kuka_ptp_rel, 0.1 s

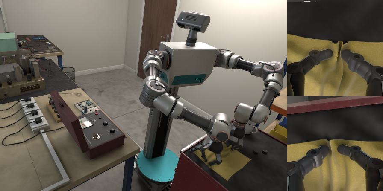R joints 85 31 -100 79 -93 75 34, 601 -158 975, 4 1 -100, -97 -25 -4, 11, tips 0 -18 142, 23 93 137, 0 11 142, -23 93 137. L joints 99 12 -123 81 -77 61 78, 552 42 975, 4 1 -100, 97 25 4, 12, tips 0 19 142, 23 -93 137, 0 -11 143, -23 -90 139. Torso joints 801. Base. Camera 1052 -792 1682, -78 39 -48, 39 91 11

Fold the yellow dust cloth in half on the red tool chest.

R: PTP_REL {A1 0.06, A2 0.08, A3 0.01, A4 0.13, A5 0.02, A6 0.06, A7 0.04}
R: GRIP(1.8)
R: SET_index({index_x 0.0, index_y -0.6, index_z 1.4})
R: SET_ring({ring_x 0.0, ring_y -0.6, ring_z 1.5})
L: PTP_REL {A1 0.05, A2 -0.02, A3 -0.03, A4 0.33, A5 -0.11, A6 -0.08, A7 0.35}
L: GRIP(2.4)
L: SET_thumb({thumb_x 0.0, thumb_y -2.4, thumb_z -1.1})
L: SET_index({index_x 0.0, index_y -0.7, index_z -0.9})
L: SET_middle({middle_x 0.0, middle_y 1.9, middle_z -0.9})
L: SET_ring({ring_x 0.0, ring_y 1.2, ring_z 1.4})
